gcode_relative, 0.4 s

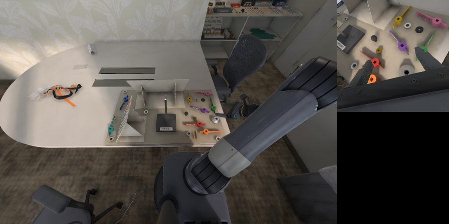R 438 -199 172, 52 57 -64, 74 -67 0, 96. Base. Head 0 56. Camera 12 152 779, 56 0 -83, 0 -100 0

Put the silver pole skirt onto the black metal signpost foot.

G91 G1 X-3.4 Y-24.7 Z-63.0 A0.0 B0.1 C-0.5 S91.0
